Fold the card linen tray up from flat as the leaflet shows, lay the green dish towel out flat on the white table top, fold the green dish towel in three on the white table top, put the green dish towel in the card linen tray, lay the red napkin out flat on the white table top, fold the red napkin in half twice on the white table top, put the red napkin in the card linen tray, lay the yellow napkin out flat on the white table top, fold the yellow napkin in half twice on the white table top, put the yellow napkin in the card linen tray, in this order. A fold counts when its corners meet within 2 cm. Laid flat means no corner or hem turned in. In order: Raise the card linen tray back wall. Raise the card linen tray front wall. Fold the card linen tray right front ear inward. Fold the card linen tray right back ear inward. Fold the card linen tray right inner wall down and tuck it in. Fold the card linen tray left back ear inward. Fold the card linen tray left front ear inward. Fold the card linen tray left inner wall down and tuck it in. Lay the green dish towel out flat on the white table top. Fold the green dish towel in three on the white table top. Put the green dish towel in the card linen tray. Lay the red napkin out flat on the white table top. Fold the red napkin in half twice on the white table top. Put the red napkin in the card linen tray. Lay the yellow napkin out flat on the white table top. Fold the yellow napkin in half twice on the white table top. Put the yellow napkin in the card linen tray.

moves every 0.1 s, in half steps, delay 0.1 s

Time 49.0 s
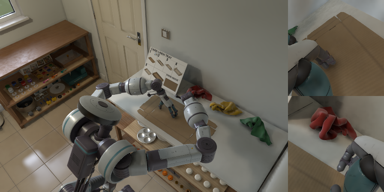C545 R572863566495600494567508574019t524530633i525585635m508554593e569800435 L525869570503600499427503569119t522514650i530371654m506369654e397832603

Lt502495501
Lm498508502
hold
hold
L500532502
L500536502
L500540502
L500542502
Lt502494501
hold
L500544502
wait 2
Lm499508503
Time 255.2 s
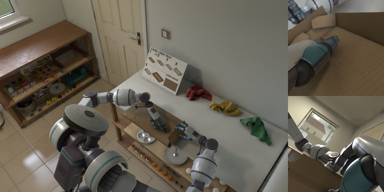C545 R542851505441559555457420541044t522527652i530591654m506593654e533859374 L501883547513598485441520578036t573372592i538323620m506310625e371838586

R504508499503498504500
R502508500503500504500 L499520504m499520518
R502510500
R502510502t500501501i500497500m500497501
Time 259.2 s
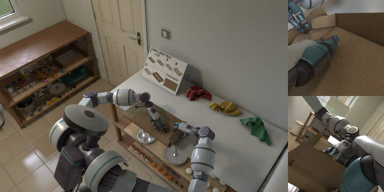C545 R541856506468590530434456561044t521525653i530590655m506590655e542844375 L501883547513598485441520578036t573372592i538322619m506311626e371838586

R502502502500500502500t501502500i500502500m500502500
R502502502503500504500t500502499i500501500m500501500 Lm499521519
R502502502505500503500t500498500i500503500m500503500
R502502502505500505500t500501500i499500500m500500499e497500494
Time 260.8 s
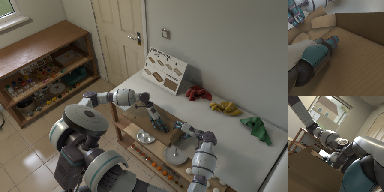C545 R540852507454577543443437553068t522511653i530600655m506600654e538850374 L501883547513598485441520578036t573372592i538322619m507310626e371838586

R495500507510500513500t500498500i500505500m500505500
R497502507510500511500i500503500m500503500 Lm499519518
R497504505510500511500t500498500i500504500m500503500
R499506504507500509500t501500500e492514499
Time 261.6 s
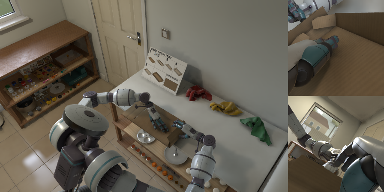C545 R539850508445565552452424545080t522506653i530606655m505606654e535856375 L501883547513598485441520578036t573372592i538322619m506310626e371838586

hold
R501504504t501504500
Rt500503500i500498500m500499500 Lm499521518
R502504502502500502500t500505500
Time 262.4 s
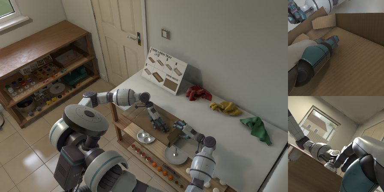C545 R539851508443562554455421542071t521512653i530602655m505604654e534858375 L501883547513598485441520578035t573372592i538322619m506311626e371838586

R506506497503500504500t500507500i500497500m500497500 Lm499521519
R506506499t501506500i500497500m500497500
R504508499498500498500t500506500i500497500m500497500
R504508499495500495500t500506500i500497500m500497500 Lm499520518
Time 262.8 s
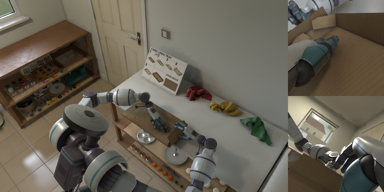C545 R540852507441560555456420541062t521517653i530598655m506600654e533859375 L501883547513598485441520578035t573372592i538322619m506311626e371838586

R502508500495500495500i500497500m500497500 Lm499519518
R502508502495500497500t500505500i500497500m500497500
R500508502495500497500i500497500m500497500
Rt501505500i500495500m500497500
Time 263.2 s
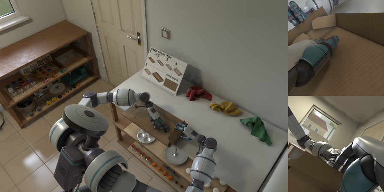C545 R541853506444563553454423543056t521520653i530597655m506597654e534858374 L501883547513598485441520578035t573372592i538322619m506311626e371838586

Rt501505499i500494499m500496499
Rt501507499i500493499m500496499
Rt501508499m500495499 Lm499519517
hold
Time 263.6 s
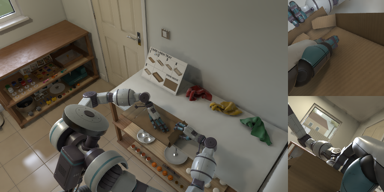C545 R541853506444564552453424544055t521521653i530595654m505596654e534857374 L501883547513598484441520578035t573372592i538322619m506311626e371838586

Rt501510499i500493499
Rt502511499i500492499 Lm499518517
Rt502512499i500491499m500495499
hold
Rt502514498i500490499 Lm499518517
hold
R499502504502498502500t502516498i500489499m501494499
R497498505503500504500
R497496507505500505500t502518498i499488498m500493499 Lm499518516
R497496505505500507500t501516498i500490498m500494499
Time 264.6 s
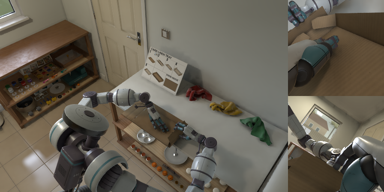C545 R540853506444564553453423543053t521521653i530594655m506595654e534858374 L501883547513598484441520578036t573372592i538322619m506310626e371838586

R497498505505500507500t500505500i500497500m500499500
R499502504505500505500t500495500i500502500m500502500e498506500
R499502504507500507500t500493500i500503500m500503500e496508503
R501504504507500509500t500497500i500500501m500499500
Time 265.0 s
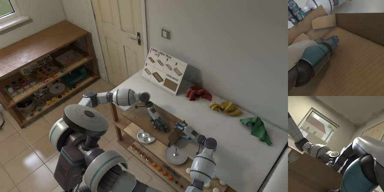C545 R540851507442560555456420541047t521526653i530593655m506594654e533859374 L501883547513598485441520578035t573372592i538322619m506311626e371838586

R502506502510500513500t500498500i500500501m500499500
R504508501512500512500t500498501i500499500m500499500e478538513 Lm500517516
R504508501510500511500i500497500m500497501e476538516
R502508502t500504500i500494499m500499500e482530515
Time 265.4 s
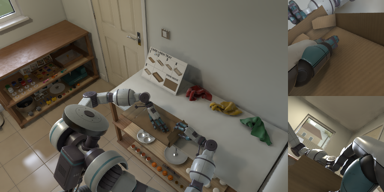C545 R540851506438552558462415536049t521524653i530594655m506594654e531863375 L501883547513598485441520578035t573372592i538322619m506311626e371838586

R502510500t500505500m500499500e489518510
R502512500t500507499i500495499m500498499
R502510502498500498500t501504500
R502506502493500495500t501504500i500497500
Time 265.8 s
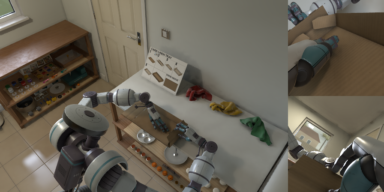C545 R541852506437550559464413534042t521528653i530588654m506592654e528867377 L501883547513598485441520578036t573372592i538322619m507311626e371838586

R501504504491498491500t501502500m500499500
R499504504490498487500m500499500 Lm499517517
R497504505488500488500t500502500i500497500m500497500
R496502503488500488500
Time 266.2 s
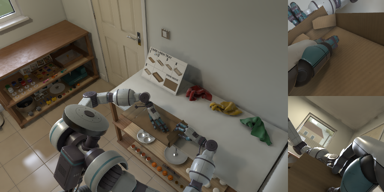C545 R541853506439557556458418538035t522532652i530585654m506590654e530864377 L501883547513598485441520578036t573372592i538322619m507310625e371838586

R498502502493500491500t500503500i500497500m500497500
Rt501504499i500496499m500497500 Lm499516516
Rt501506499i500496499m500497500
Rt501506499i500496499m500497500 Lm499516515
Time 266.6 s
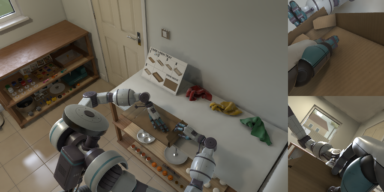C545 R540853506443564552453423543030t521534652i530582654m506586654e532861376 L501883547513598485441520578036t573372592i538322619m507310626e371838586

Rt501506499i500497499 Lm498517516
R502502502t500501500i500501500m500499500
Rt500499500m500501500
Ri500502501m500501500
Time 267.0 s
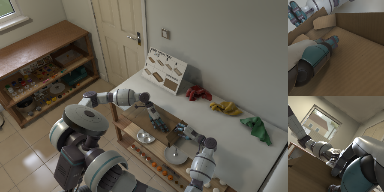C545 R541853506443564553453423543023t522537652i530578653m506584654e532861376 L501883547513598484441520578036t573372592i538322619m506310626e371838586

R500502502
hold
hold
R501504504498500498500 Lm499517515
R503504504495500495500
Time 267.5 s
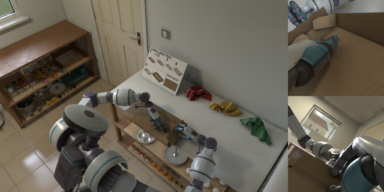C545 R541853506443563553453423543026t521536652i530580654m506584654e532861376 L501883547513598485441520578036t573372592i538322619m506310626e371838586

R503504506493500493500
R503504506493500493500t500501500i500499500m500499500
R501504506491500491500t500502500i500498500 Lm499518516
R499506506490500489500t500503500m500498500 Lm499518517
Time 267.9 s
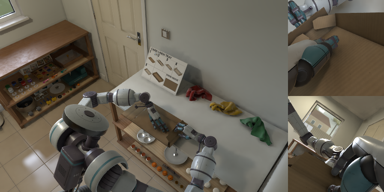C545 R541853506446568550450427546025t522536652i530580654m506584654e534859376 L501883547513598485441520578036t573372592i538322619m506311625e371838586

R499506506490500489500t500501500i500499500m500499500
R499506508488500490500t500498501i500501500 Lm499517517
R497506509488500488500t499493502i500505501m500502501 Lm500518517
R495508509488500486500t499494502i500504501m500501501 Lm500518517
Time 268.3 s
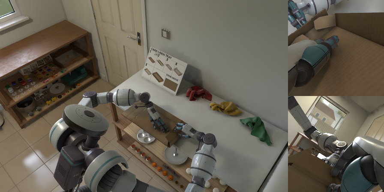C545 R541854507451575544445434551022t522539652i530580654m506583654e536856377 L501883547513598485441520578036t573372592i538322619m506310625e371838586

R495508507488500486500t499492501i500506501m500503501
R497506507488500488500t500499500i500502500m500499500
R499506506488502488500t500497500i500505500m500502500e514476500
R499508506488502488500t500501500i500502500m500499500e512476500
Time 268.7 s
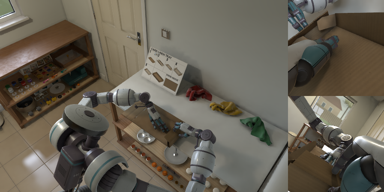C545 R540855508459583538439444556033t521531653i530584655m506585655e538852378 L501883547513598485441520578036t573372592i538322619m506310626e371838586

R501508504488500488500t500497500i500504500m500503500
R501510504488500488500t500499500i500500499m500501500
R501512504490500489500t500497500i500502500m500503500
R501512504491500491500t500499500
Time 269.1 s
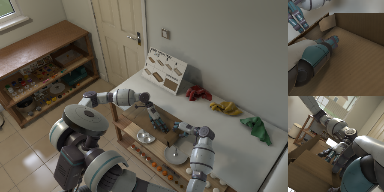C545 R540856508466589531435454560037t521530653i530588654m506587654e540847378 L501883547513598485441520578036t573372592i538322619m506310626e371838586

R500512502491500491500t500498500i500502501m499503501
R499510504491500491500i500501500
R499510504493500493500
hold
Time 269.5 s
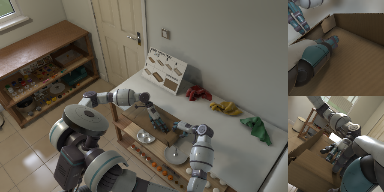C545 R540856508472592526433461563041t521528653i530589655m506589654e542845379 L501883547513598485441520578036t573372592i538322619m506310626e371838586

R500512502
Rm500501501
hold
Ri501499500
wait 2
R502512502m500500502
hold
R504512499 Lm500517517
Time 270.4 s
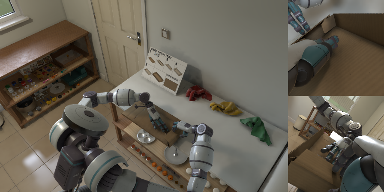C545 R540856508473593526432463563041t521528653i530589654m506589654e542845379 L501883547513598485441520578036t573372592i538322619m506310626e371838586

Ri499499500
Ri499500500
hold
Rm500498500 L500518502
L498508502m499516516
L498498502
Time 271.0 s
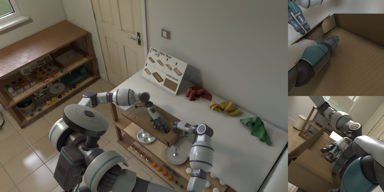C545 R540856508473593526432463563041t521528653i530588654m506590655e542845379 L501883547513598485441520578036t573372592i538322619m506310626e371838586

R500512502 L499490504
Rm500497500 L499486506m500515514
L497482507m500515513
Rm500496500 L497480505
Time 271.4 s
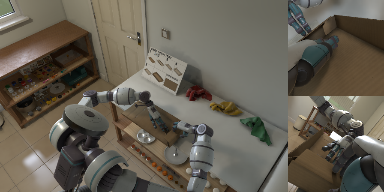C545 R540856508473593526432463563041t521528653i530589654m506590655e542845379 L501879547511599487440517578033t573372592i538322619m506317633e371836587

L499486504m501509507
Lm501503502
hold
Rm499496500 Lm501498498
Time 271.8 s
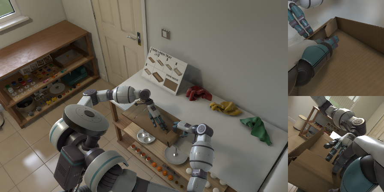C545 R540856508473593526432463563041t521528653i530589654m506589654e542845379 L500876548509599488440515579028t573372592i538322619m506326641e372834588

L500502500m500497497
Lm500495495
R502512502m500496500 L502502500500504502500m500490491
L502500498500512500500m500489489
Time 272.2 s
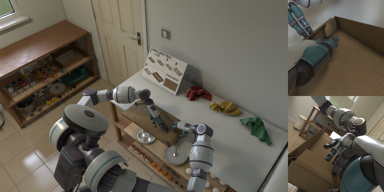C545 R540856508473593526432463563041t521528653i530589654m505589654e542845379 L500876548508599489440514579030t573372592i538322619m506321636e372834588

L503498495500518500500m500491491
L503498495500520500500e524494498
L503498495500520502500
L503498495500520502500
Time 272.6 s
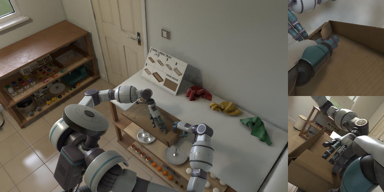C545 R540856508473593526432463563041t521528653i530589654m506589654e542845379 L500876547507599488450514586036t573372592i538322619m506311626e376834587

L502498498500514500500
Rm500496500 L502500500500506500500
hold
hold
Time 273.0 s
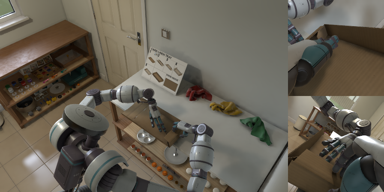C545 R540856508473593526432463563040t521528653i530589654m506589654e542845379 L500875546506599487458514589036t573372592i538322619m506311626e379833587

Rm500496500 L502500502
hold
hold
L502504502
hold
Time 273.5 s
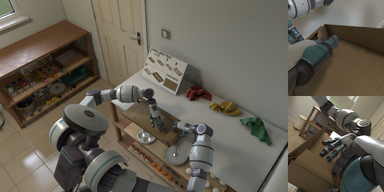C545 R540856508473593526432463563040t521528653i530589654m506589655e542845379 L500875547506599487458514589036t573372592i538322619m506311626e379833587

hold
hold
L507502495500508500500
L511502490500516500500
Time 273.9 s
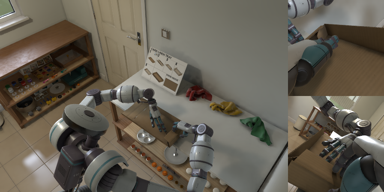C545 R540856508473593526432463563040t521528653i530589654m506589655e542845379 L500875547506599487457514589036t573372592i538322619m506311626e379833587

Rm500496500 L514502486500520500500
L512504486500520502500
L512504484500520502500
L510502484500518500500
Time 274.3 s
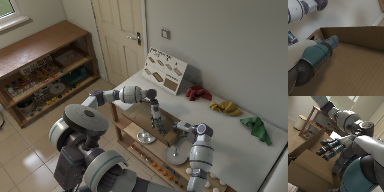C545 R540856508473593526432463563040t521528653i530589654m506589655e542845379 L502876544505599487469514594036t573372592i538322619m506311626e386834585

L509502491500510500500
hold
hold
L500502500
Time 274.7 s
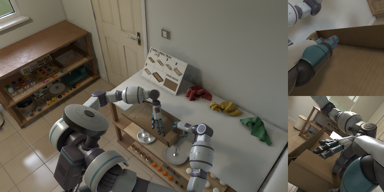C545 R540856508473593526432463563040t521528653i530589654m506589655e542845379 L504876542503599486477514596036t573372592i538322619m506311626e390834584

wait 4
L502502500
hold
hold
hold
L502504498500504500500
R504512499 L501506496500506500500
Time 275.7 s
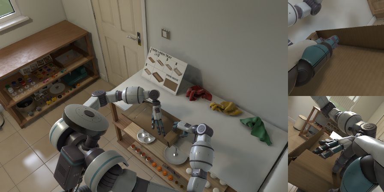C545 R540856508473593526432463563040t521528653i530589654m506589655e542845379 L503876542503599487477514596036t573372592i538322619m506311626e390834584

Rm500496499 L505506491500508500500e514496498
R506512497 L508506489500508500500e520494497
R508512497m500495499 L514504488500508502500
R508510497 L516504487
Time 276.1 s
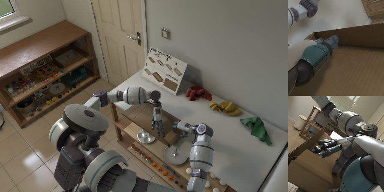C545 R540856508473593526432463563041t521528653i530589654m506589654e542845379 L504877540502599486483514597036t573372592i538322619m506311626e393834583

R506510497 L518502485500502500500
R506510497 L514504486
L509502493
hold
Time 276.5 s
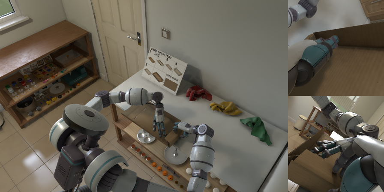C545 R541856507473593526432463563040t521528653i530589654m506588654e542844378 L507877537502599486484514598036t573372592i538322619m507311626e397834582

Rm500496500
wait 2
L506500501500496500500
L510500500500492500500
L514502498500490500500
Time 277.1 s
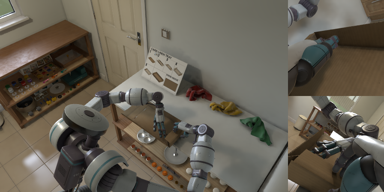C545 R541856507473593526432463563040t521528653i530589654m506587654e542844378 L508877537502599487483514598036t573372592i538322619m508311626e397834582

Rm499498501 L514502498498488500500m498500500
L514502496498488500500m495500500
Rm499501502 L514502496500486502500m494500500
R502502502500500500500i501502501 L500502502500500500500
